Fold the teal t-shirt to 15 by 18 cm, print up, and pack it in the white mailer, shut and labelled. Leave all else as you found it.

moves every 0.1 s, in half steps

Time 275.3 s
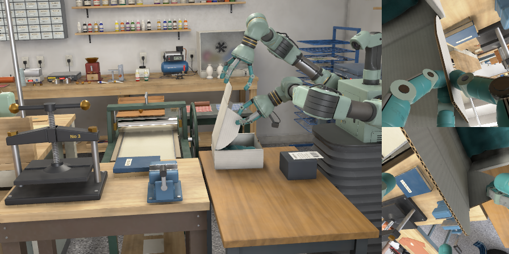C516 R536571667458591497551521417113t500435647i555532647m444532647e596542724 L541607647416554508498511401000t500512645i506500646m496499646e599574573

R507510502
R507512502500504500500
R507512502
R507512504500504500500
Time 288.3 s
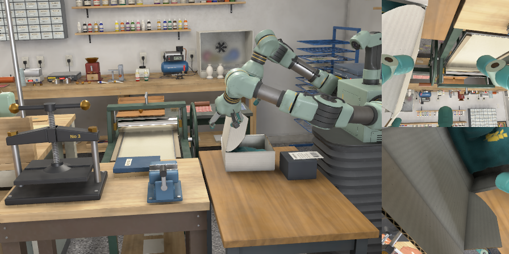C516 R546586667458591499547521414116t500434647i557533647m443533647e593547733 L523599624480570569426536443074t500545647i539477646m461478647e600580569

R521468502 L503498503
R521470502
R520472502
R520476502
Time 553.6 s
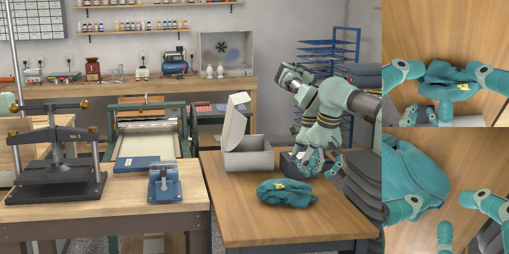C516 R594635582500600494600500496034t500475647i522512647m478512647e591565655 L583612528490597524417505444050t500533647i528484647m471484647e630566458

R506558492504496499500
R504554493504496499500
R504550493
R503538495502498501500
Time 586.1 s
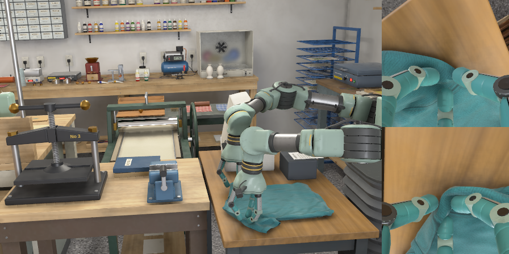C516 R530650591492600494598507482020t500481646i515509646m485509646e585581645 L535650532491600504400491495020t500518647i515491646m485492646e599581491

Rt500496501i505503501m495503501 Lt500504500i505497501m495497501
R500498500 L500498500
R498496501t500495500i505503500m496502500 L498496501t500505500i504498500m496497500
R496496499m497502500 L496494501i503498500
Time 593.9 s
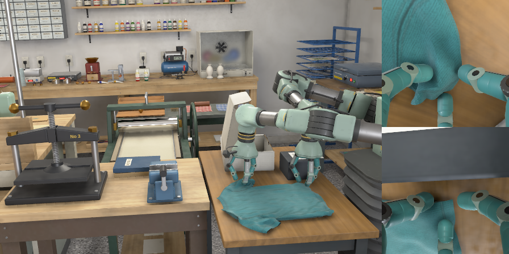C516 R596651598494600496586503449030t500477647i520512647m480512647e592574667 L540650606492600505408491539032t500524646i521488646m479488647e596586553

R501506498 L503506497
R501504498 L504506499
R501504498 L504506499
R501504498 L505506496
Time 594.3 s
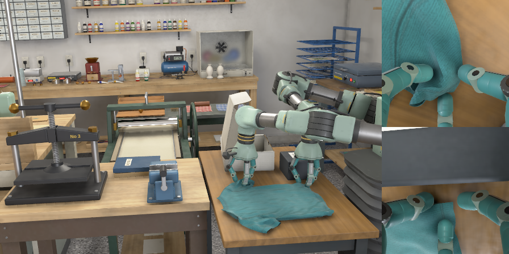C516 R596652598494600496586503449030t500477647i520512647m480512647e592575667 L540652606492600505408491539032t500524646i521488646m479488647e596587554

R501504498m501499500 L505506494
R501504496t500507497i491495496m509495496 L505504494t500492497i491505496m510506496
R502504493t500513495i484490492m516491492 L503504495t500484494i481510491m520512490
Rt500520491i475486485m524486485 L503502495t500478489i473515483m527516482
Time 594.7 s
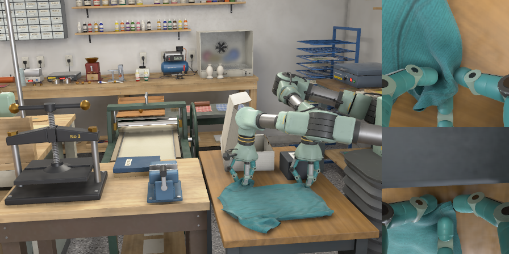C516 R596653597494600496586503449013t500484644i512507643m488507643e591576666 L540653605492600505408491539013t500516644i512493643m489493643e595588553

R503500495t500520489i476486483m524486483 L503500495t500481490i477513485m523513484
R503500495t500515492i481490487m519490487 L505500494m519510487
R503502495 L505502494t500485492
R502502493m519489487 L504504493t500484491m520510486
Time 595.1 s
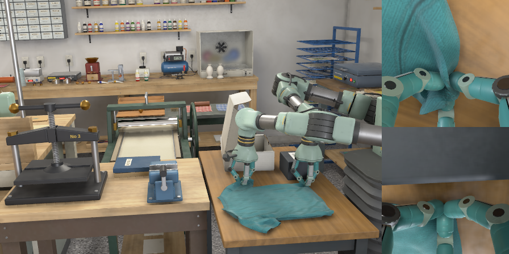C516 R596654597494600496586503449000t500490642i507503641m493503641e591576665 L540654605492600505408491539003t500511642i508496641m492497641e595588552

R502502491t500516491i480490486m520489486 L502504493i480510486
R502502491 L502502493i480511486
R502504493i480489485m520489485 L504502493t500484491
R501502496t500517490i479489484 L503504491
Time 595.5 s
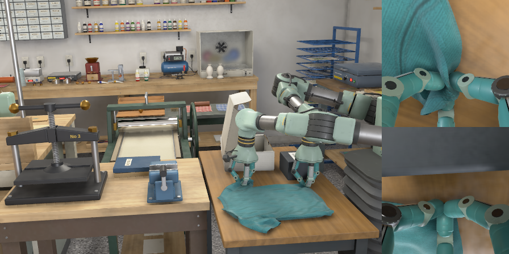C516 R596654596494600496586503449000t500490643i507503641m494503641e590576664 L540654604492600505408491539003t500511643i508497641m492497641e595588552

Rm521489484 Lm521511485
Lt500483490i479511485
R501504498m521488484
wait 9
R501500496 L504496493
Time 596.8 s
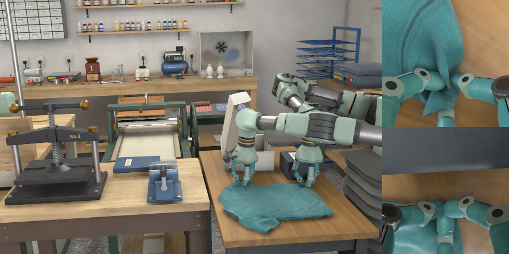C516 R596654595494600496586503449000t500490643i507503642m494503642e590577664 L540654604492600505408491539003t500511643i508497641m492497642e595588551

R503496495502500499500 L503488491502500499500
R502488491 L504474484504500499500
R503482491504500501500 L505462482506500498500
R503478489504500501500 L506454477506498500500
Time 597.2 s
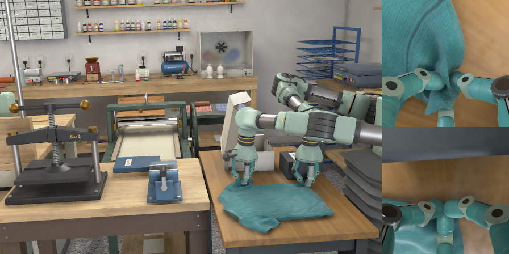C516 R596653595494600497586503449000t500490643i507503642m494503642e590575663 L540651602493599507408491539003t500511643i508497641m492497642e594586547

R505478488506500500500 L508454477506498500500
R504480486 L506458471506498500500
R504482484506500500500 L507464467506496498500
R503484482506500500500 L506466458508496500500
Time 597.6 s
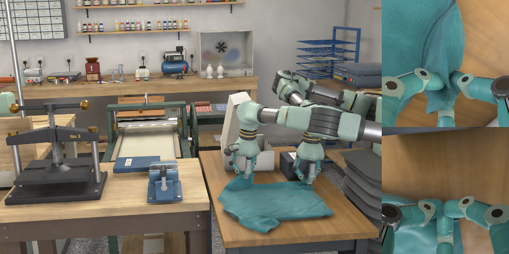C516 R596650593494600500586505449000t500490643i507503642m494503642e590573659 L541644598493599511408489537003t500511643i508497641m492497642e593581540

R502486480508500500500 L506466452508494500500
R504488478508500500500 L507468446510494499500
R503488476510500499500 L506470444510494499500
R504490478511500501500 L506478444510494499500
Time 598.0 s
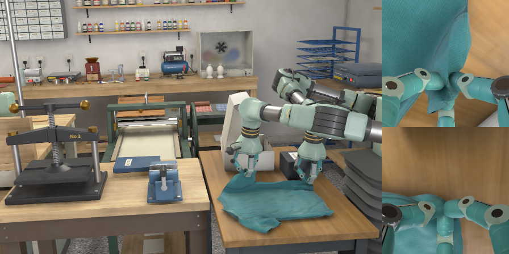C516 R596648590495600505586507450000t500490643i507503642m494503642e589570653 L541639590492598516407487533003t500511643i508497641m492497642e593577528

R504492478511502501500 L506484444510494499500
R504496480511502501500 L507492446510496499500
R502498480508502500500 L507498446510496497500
R502500480508500500500 L507506448510496497500
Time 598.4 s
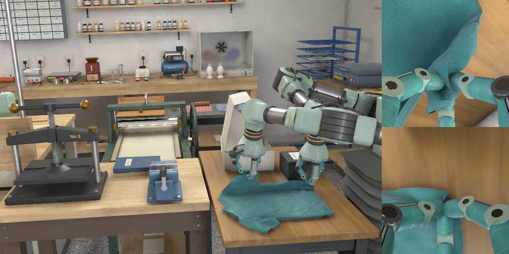C516 R596647586494599512586511450000t500490643i507503642m494503642e588568645 L542637580492597521406486530003t500511643i508497641m492497642e594577515

R502500480510500499500 L505512448510496497500
R503502482511500501500 L505516448508496498500
R503502482511500501500 L506516450508496498500
R504504484511500501500t500518489 L505518455508496498500
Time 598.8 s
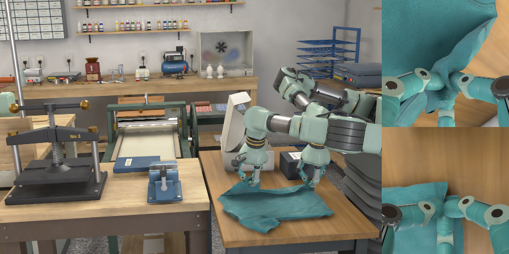C516 R597648583494598517586514450000t500490643i507503642m494503642e588567638 L543640572493596526405486527003t500511643i508497641m492497642e595580505

R504502484510500499500 L504520459508496500500
R504504484510500499500 L505522463510496499500
R504506484511500501500 L504524465510496499500
R502508487511500501500 L505528469510496497500
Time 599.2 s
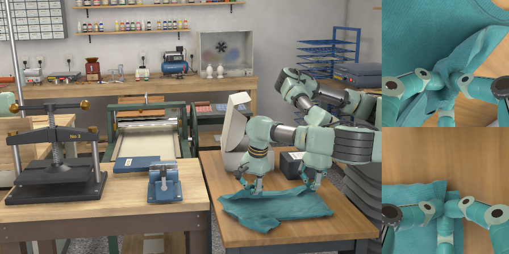C516 R597649580495597524586517451000t500491643i506503642m494504642e588567631 L543644565493595531404485524003t500511643i508497641m492497642e597584496

R502510487511500501500 L503530474508496498500
R503508489509500502500 L504526480506498498500
R504506493 L502520487506498498500
R503502497502500501500 L502510493
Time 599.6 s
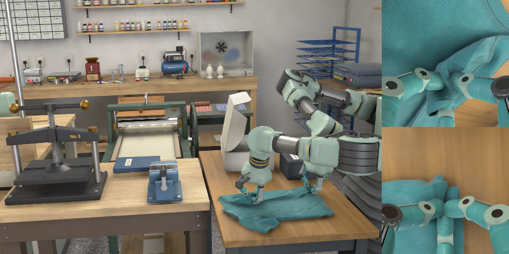C516 R597650578494595529586520452000t500491643i506503642m494504642e588567625 L544649561494593535403485521003t500511643i508497641m492497642e598588491

hold
hold
hold
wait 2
L503496503
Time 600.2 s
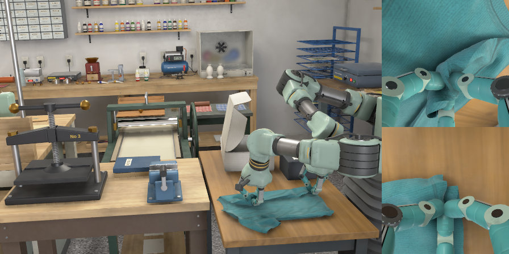C516 R597651578494595529586520452000t500491643i506503642m494504642e588567624 L544650560494593536403486521003t500511643i508497641m492497642e598589490

L501496504
hold
L501498504
hold
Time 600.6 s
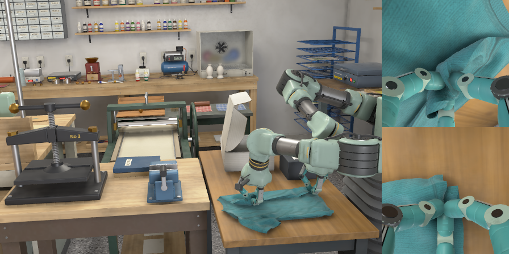C516 R597651578494595529586520452000t500491643i506503642m494504642e588567624 L543650561494593536403486521003t500511643i508497641m492497642e598589491

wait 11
L503496503
R502498501502500499500 L502496508
R502498499 L502498514
R504498499502500501500 L502498520499500502500
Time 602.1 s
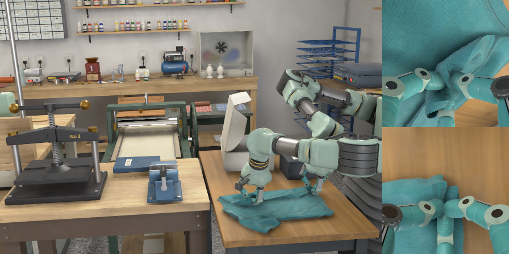C516 R597651578494595530586520453000t500491643i506503642m494504642e588567624 L543650562494593536403486521003t500511643i508497641m492497642e598589492

R504496499502500501500 L503498522
R504496499 L503498524
R504496499 L502498520
R504498499 L500498515500498500500
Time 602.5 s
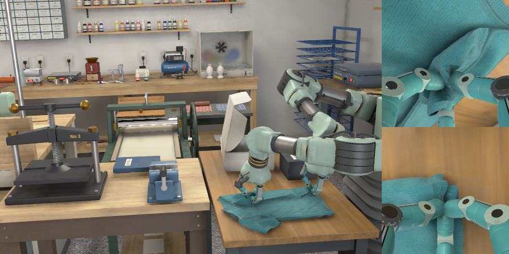C516 R597650578494595531586521453000t500491643i506503642m494504642e589567623 L543650565493593536403485521003t500511643i508497641m492497642e597589494

hold
L502498506
L503498503
hold
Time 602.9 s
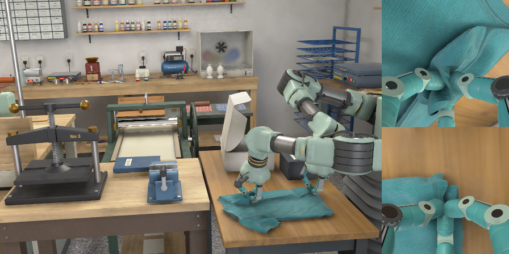C516 R598650577494595531586521453000t500491643i506503642m494504642e589567622 L543650567493593536403485520003t500511643i508497641m492497642e596589495

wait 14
R503498503502500501500 L503496495
L503494491
L505494482
Rt500517489 L504494480i479511485
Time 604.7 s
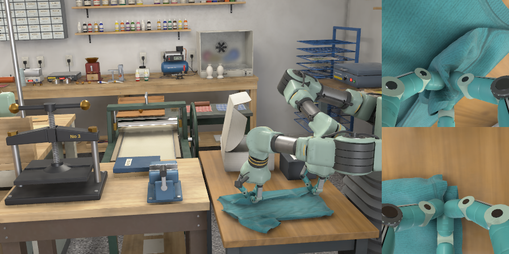C516 R598650578493594532585522453000t500491643i506503642m494504642e589567622 L543650565493593536403485520003t500511643i508497641m492497642e597589494

R502498499t500512493i485492490m515492490 L505496482498500501500t500488493i485507491m515507490
R501498498t500499500i499501500m501500500 L504496486t500501500i500499501m500499500
R503496495t500489503i511507504m489507504 L503496491t500511503i511492505m489492504
R503496495t500489503i511508504m488507504 L502496493t500511503i512492505m488492504
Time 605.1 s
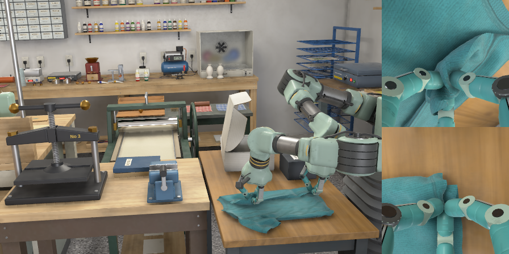C516 R598650577493594532585522453006t500487644i509505643m491505643e589567621 L544649562493593535403485520010t500515644i510495643m490495643e598588492

R504494493t500487503i515509504m485509504 L503494495t500514503i515491504m485491504
R502492493t500493501i508505502m492505502 L503492495t500508501i508495501m491495502
R502490493 L502490493t500504500m496497500
R502486493t500500499i500499500m500499500 L503488491t500499500i500500499m500500499
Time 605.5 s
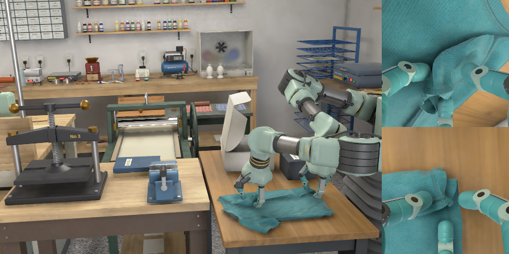C516 R598650576493594532585522453033t500475647i521512647m479513647e589566620 L544648561493593535403485520038t500528647i523487647m477487647e598588491

R503476491498500499500t500501500i499500500m501499500 L504476486500498500500i499500500m501500500
R504464486496498499500 L505462482498494499500
R504450480491496498500 L505444475497490497500
R505442475489494499500 L507434469494486495500
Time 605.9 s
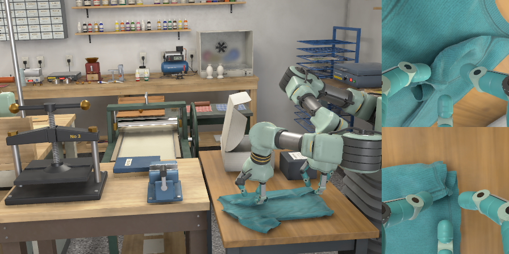C516 R598645573493595530586521453032t500476647i521512647m479512647e590563620 L544643558492594534403486518037t500526647i522487647m477487647e599585489

R505442475487492498500 L508434464492482494500
R505448474487492498500t500501500i499499500 L509440462492480494500t500499500i499501500m501501500
R505460469485494498500 L509454460492478494500
R506472465485496498500 L508466458492476494500
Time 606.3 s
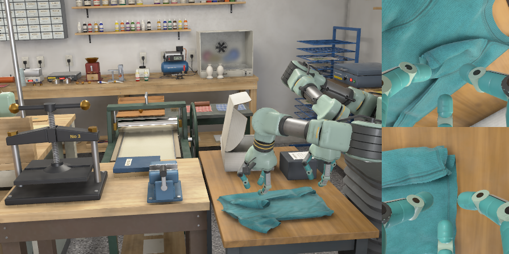C516 R599636568494597523588516456030t500477647i520512647m480512647e592559621 L545633551492595529401490507035t500525647i522487647m478487647e602577486

R507478460485496498500 L509474453491472492500
R508482456485496498500 L510476451491466492500
R508482452485496498500 L513478448491462492500
R510484449483496499500 L513480446491460492500
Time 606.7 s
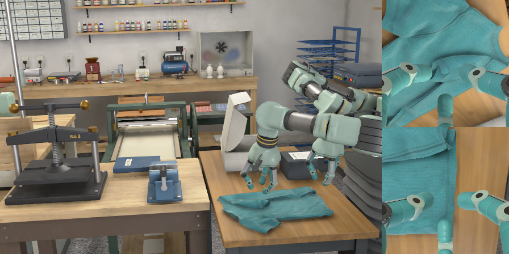C516 R600633560494599514589511456030t500477647i520512647m480512647e592559620 L547629542491597523401494489034t500525647i521487647m478487647e605573482

R510484449483494499500 L513482446489460491500
R510486451483494499500 L513484446489460491500
R509488453485496498500 L512486450489460491500
R509490455487496498500 L511486453491462492500
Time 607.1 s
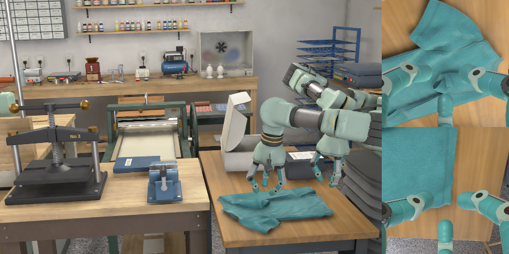C516 R601631551495600504591506459030t500477647i520512647m480512647e592561617 L549627532492598516406498465034t500525647i521487647m478487647e609570479

R507490460489498499500 L511488461491468492500
R507492467489498499500 L510488465494472493500
R505494475492498500500 L509492474494480495500
R506494484494498500500 L506494484495486497500
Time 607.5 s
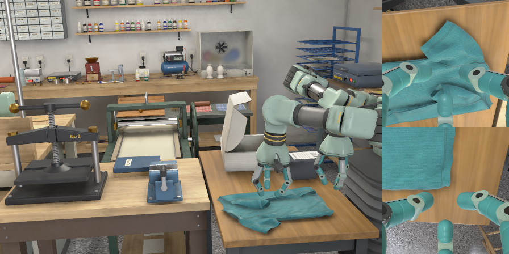C516 R602630544496600498591503460030t500477647i520512647m480512647e592562614 L550626525494599511414500449034t500525647i521487647m478487647e611568477

L504496493
L502496499498496499500
hold
hold
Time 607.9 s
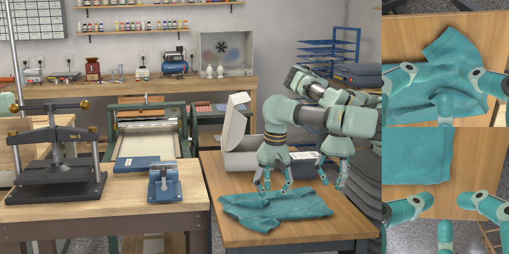C516 R602629543496600497592502460030t500477647i520512647m480512647e592562613 L550625524494599509416500446034t500525647i521487647m478487647e611567477

hold
R501500502500496500500 L502502499t500498500i499501500m501501500
R501502502500492500500 L502506499t500499500
R500506500500482500500 L501514496
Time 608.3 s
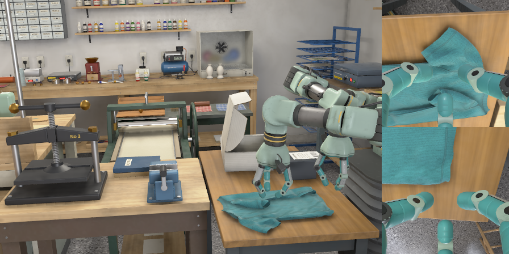C516 R602630543496600497593502463030t500477647i520512647m480512647e592563613 L550626524494599509416500446032t500524647i521488647m479488647e611567477

R502510499501476502500 L498520494498498499500
R501514498501468502500 L498528492
R501516498501462502500 L497534490495496497500
R499518498501456502500 L497536490
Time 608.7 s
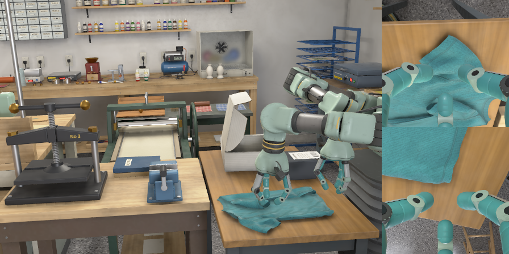C516 R602632542496600496598503481030t500477647i520512647m480512647e592564613 L549632522496600507417500445032t500524647i521488647m479488647e610570477

R499520498501454502500 L497536490496498499500
R499522498501452502500 L498534492498498499500
R501524498501452502500 L498532494498498499500
R501524498501454502500 L499530496498498499500
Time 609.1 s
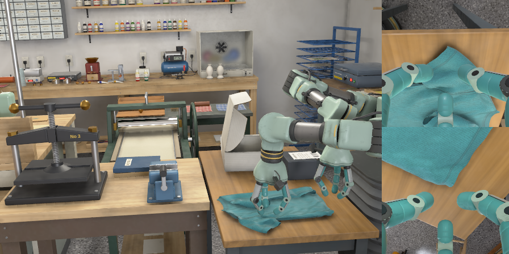C516 R602637541496600496599504510030t500477647i520512647m480512647e591566612 L549638520496600505417500444032t500524647i521488647m479488647e609573477

R501524498501458502500 L501530498
R499526498501460502500 L502530499496500499500
R500528500502460501500 L502532499
R500534500502460501500 L501532502
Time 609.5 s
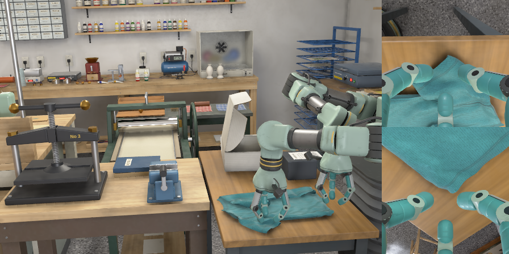C516 R601642541497600496594505534030t500477647i520512647m480512647e591568611 L548644520497600504417500444032t500524647i521488647m479488647e608576477

R500538500502460501500 L500530500498500499500
R500538500502462499500 L500526500
R500534500502466499500 L502522499
R501526502500474500500 L502516501
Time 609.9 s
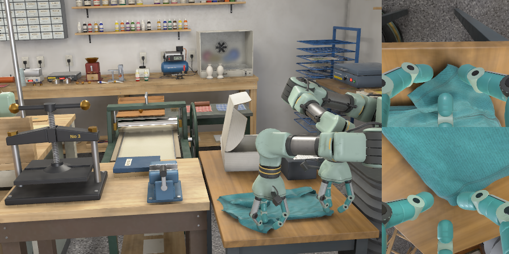C516 R601648540498600497584504554030t500477647i520512647m480512647e590572609 L548649519498600503417500444032t500524647i521488647m479488647e607579477

R502520501501480502500 L502510501498500501500
hold
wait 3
R501498502 L502498501
R501500502 L502502501
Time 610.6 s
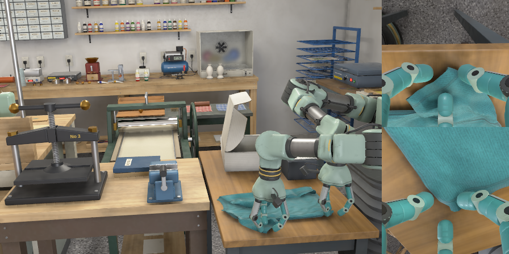C516 R601651540497600497580504559030t500477647i520512647m480512647e589573609 L548650519498600502417499444032t500524647i521488647m479488647e606580478

R501504502 L503504503
R502506501 L501506504
R502506501 L501504504
R502504501 L501506502
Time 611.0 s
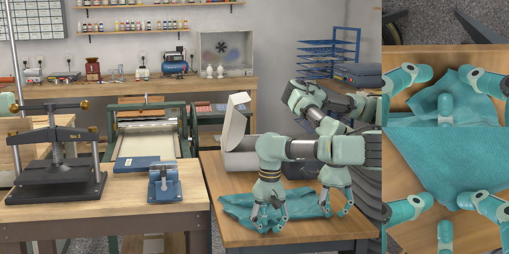C516 R601652540497600497580504559030t500477647i520512647m480512647e589574608 L548652519498600502417499444032t500524647i521488647m479488647e606581478

R502504501 L502506501
R501504504 L503506503
R501504504t500503499i496497498m505497498 L503504503t500497499i497502499m503502499
R500506506t500510496i489493495m512493494 L502506506t500492497i491505496m509505496
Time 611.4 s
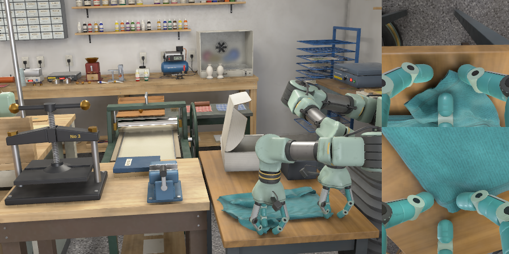C516 R601653540497600497580504559028t500478646i518511646m481511646e589574608 L548653520498600502417499444030t500523647i520489646m480489646e606581478

R499504504t500517492i480488489m521488488 Lt500498499i498501499m502500499
R499500504t500522488i474485482m526485482 L501502504t500491496i489506495m511506495
R499498504t500517491 L503500503t500484492i480511488m519511488
R502500506i482490487m517491488 L504500505t500479489i475514482m524514483
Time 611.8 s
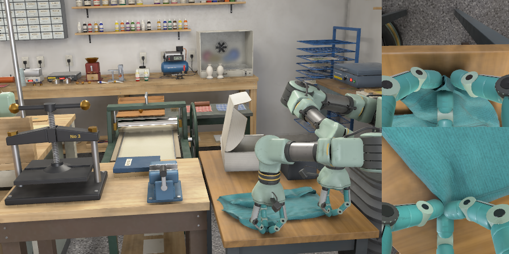C516 R601653541497600497580504559000t500490642i506504640m494503639e589575609 L548654520498600502417499444004t500512642i508496641m492496640e606582478

R500504506 L502500506t500485492i481511487m519511487
R500506508t500515492i482489487m517490488 L502500508
R498506509i481489486m518489487 L502502506t500485492
R500506508t500516491 L502504508i481511486m519511487
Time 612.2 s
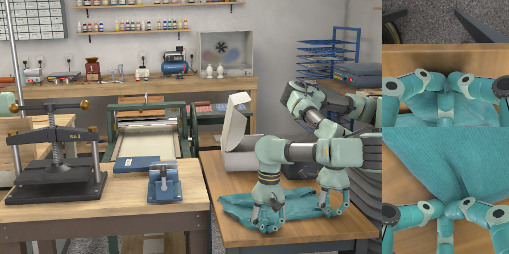C516 R600654542497600497580504559000t500490643i506504641m495503640e588575610 L548654521497600502417499444002t500511642i507496641m493496641e605582478

Ri481488486 Lt500484491i480511485m520511486
R500504506t500517490 L502506508
Rm519489486 L500506508t500483491
Ri480489485
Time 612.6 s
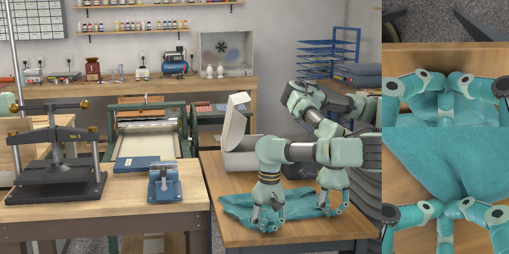C516 R600654542497600497580505559000t500490643i506503641m495503641e588575610 L548654521497600502418499443002t500511643i507496642m493496641e605582479

L502504506
Ri480488485 Lt500483490i479512484m521512485
hold
R501502504
hold
R501504504t500518489
Rm519489485 L503504503
Lm521512484
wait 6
R501500504499500498500 L502498506
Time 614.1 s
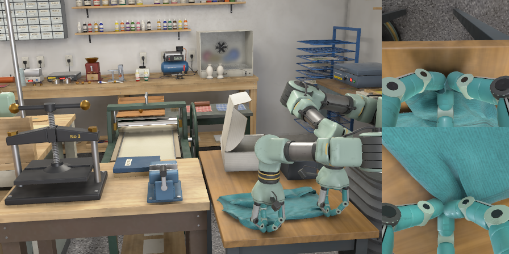C516 R600654542497600497580504559000t500489643i506503642m495504641e588575610 L548654521497600502417499444002t500511643i507496642m493496642e605582479

R502496506 L502490508
R500490508498500499500 L502478512
R501482510 L503464516498500501500t500482489
R502476512496500499500i480488484 L503456518
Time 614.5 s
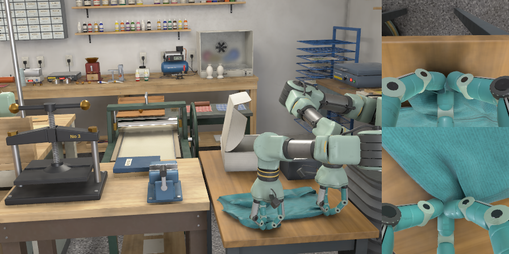C516 R600653543498600496580504559000t500490643i506503642m495504641e588575612 L548651523498600502417499444002t500511643i507496642m493496642e605580480

R504476513496498499500 L504456522496498501500
R503478516494500500500 L503462524496498499500
R501482516494500500500 L501466531494500500500
R500482521494500500500 L499468538494500500500
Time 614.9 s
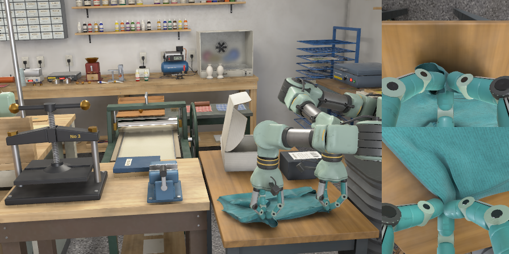C516 R600649545498600493580506559000t500490643i506503642m495504641e588573616 L548645526498600499418498443002t500510643i507496642m493496642e604576483

R499482523494500500500 L499468544494500500500
R501484525492500500500 L498468549494500500500
R502486527492500500500 L501472552492500500500
R502488527491500498500 L499478552492500502500
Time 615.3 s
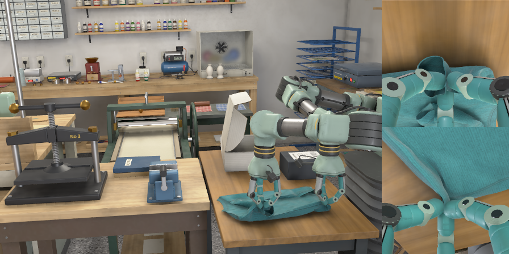C516 R600647549498599488580508559000t500490643i506503642m495504641e587573622 L547640534498600495418496443002t500510643i507496642m493496642e601572491

R500490527491500498500 L500484550492500502500
R499494525491500498500 L499492546492500500500i478512483
R501498525492500500500 L499498544492500500500
R503502522492500500500 L501504544492500500500
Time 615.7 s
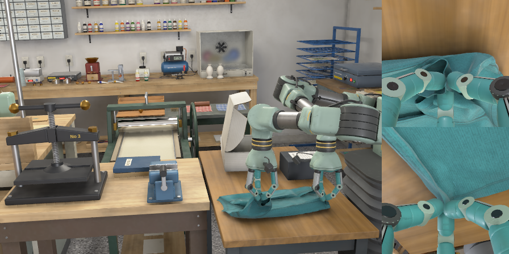C516 R599646553499599483580511559000t500490643i506503642m495504641e586574630 L546638542497600490418492444002t500510643i507496642m493496642e599570499

R503502524492500500500 L500506542492500500500
R503504522491500498500 L501510539492500500500
R501504523491500498500 L501512537
R501506523491500498500 L500514535494500502500
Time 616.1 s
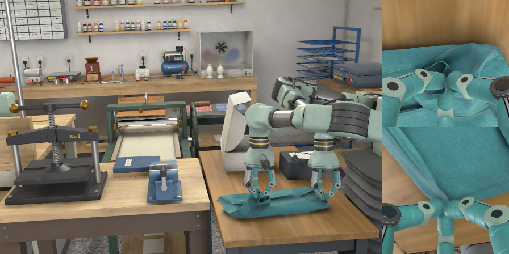C516 R599647557500598478580513558000t500490643i506503642m495504641e585576636 L546640549497599486418490444002t500510643i507496642m493496642e597571507

R502504520492500500500 L502514533494500502500
R502506520492500500500 L501514531492500500500
R504508520492498500500 L502516529492500500500
R502510520492500500500 L502520527492500500500
